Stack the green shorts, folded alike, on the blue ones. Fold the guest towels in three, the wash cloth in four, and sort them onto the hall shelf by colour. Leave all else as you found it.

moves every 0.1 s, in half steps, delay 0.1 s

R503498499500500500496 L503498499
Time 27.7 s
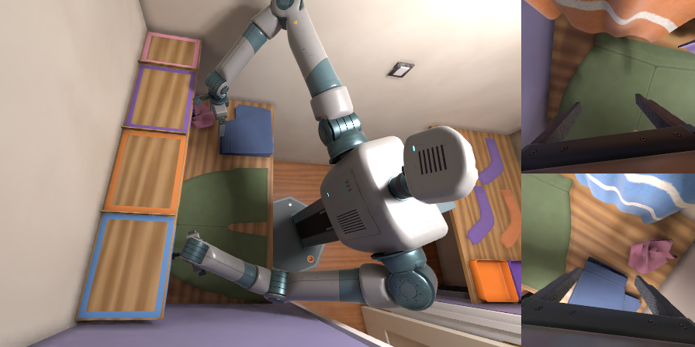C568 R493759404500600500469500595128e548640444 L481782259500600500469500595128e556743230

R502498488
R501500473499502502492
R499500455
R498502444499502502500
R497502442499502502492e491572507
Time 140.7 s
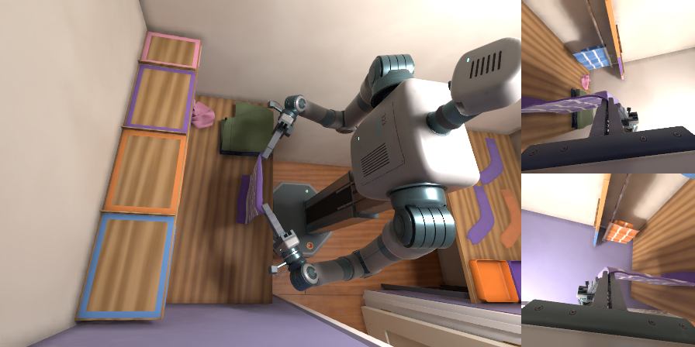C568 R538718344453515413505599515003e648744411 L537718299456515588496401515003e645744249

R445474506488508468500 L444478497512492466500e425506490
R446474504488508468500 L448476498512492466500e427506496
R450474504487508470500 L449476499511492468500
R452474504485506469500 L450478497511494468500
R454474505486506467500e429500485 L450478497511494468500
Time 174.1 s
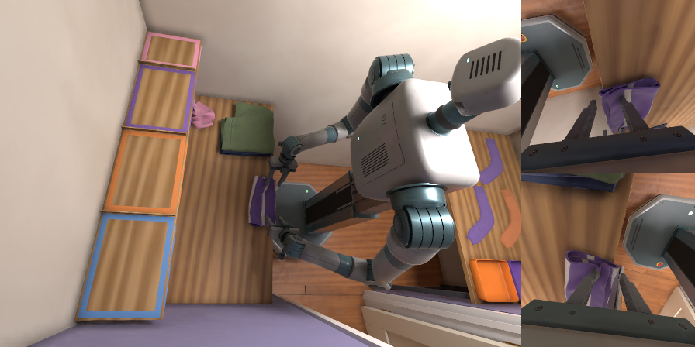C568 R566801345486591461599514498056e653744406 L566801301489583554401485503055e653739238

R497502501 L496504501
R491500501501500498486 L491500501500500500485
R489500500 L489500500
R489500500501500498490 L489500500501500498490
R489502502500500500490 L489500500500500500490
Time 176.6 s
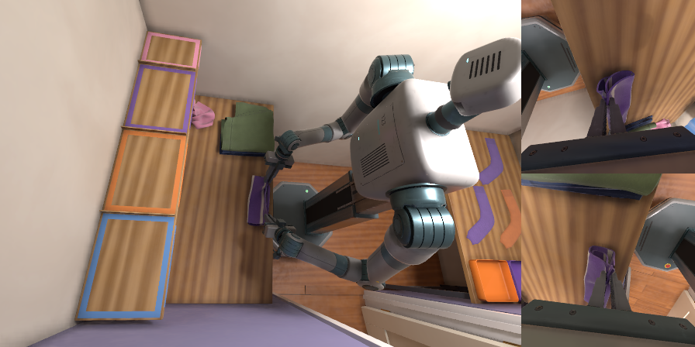C568 R556790345480590462598520498012e646745404 L556790302483582554402479502008e647741238

R444406510502500518500e447506505 L443408505500498517500
R432412512500500517500e433508504 L431416510500498517500
R421418514500500517500e423506501 L420420516501500515500
R413424518500500517500e415504502 L412422522500500517500
R410426521500500517500e412500503 L409422523500500517500
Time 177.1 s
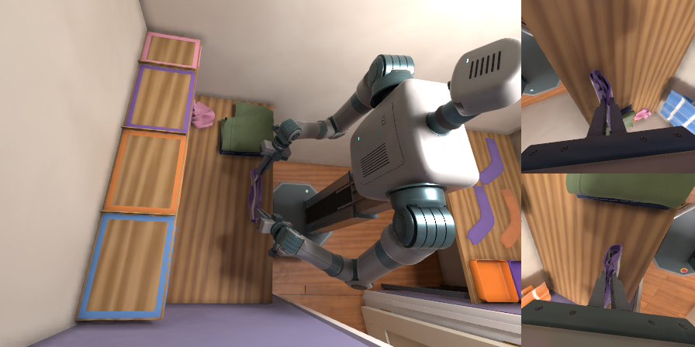C568 R541767348467587462594535498012e634747404 L540768304471579554406465502008e636743239

R409426523500500517500e411496505 L410422521500500517500
R414422523500500517500e413492507 L412422520500500517500
R416418521502500520500 L416420521500500517500
R417416524502500520500 L417418524500500519500
R420416527501500522500 L418416528502500520500
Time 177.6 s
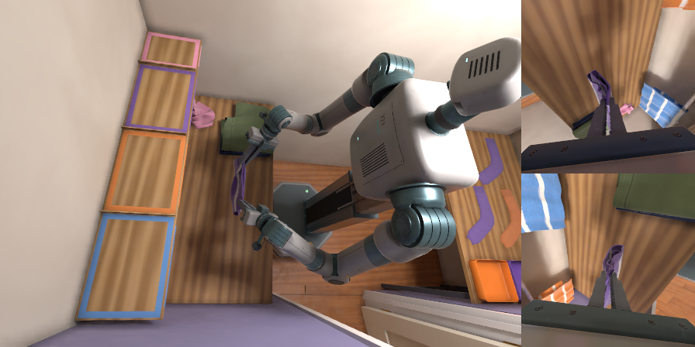C568 R522752352457582463589545498011e614746405 L521752309462575554411454502008e614744244

R424416530501500522500 L421416531501500522500
R425414533501500522500 L424414535501500522500
R428412536501500522500 L430412537501500522500
R431412539501500522500e432474529 L435408539501500522500
R441410541499500521500 L444406539501500522500
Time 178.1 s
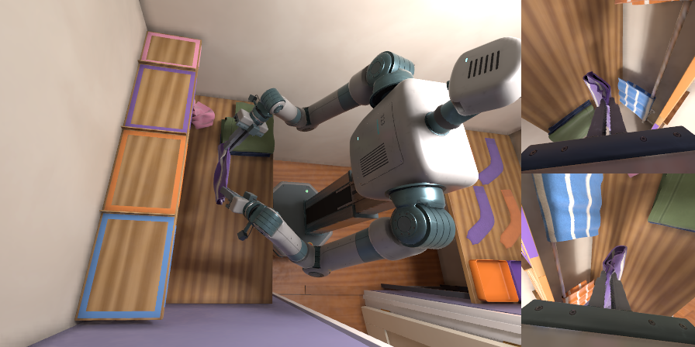C568 R504733359445575463581558499011e596742408 L503733316452568555419441502008e594742251

R449406541499500521500 L452404540499500521500
R461400544501500522500 L461398544500500519500
R467392546501500522500 L470392549502500520500
R474388550502500520500 L476388551502500520500e423464545
R476386555500500519500 L477388553502500520500e424460547
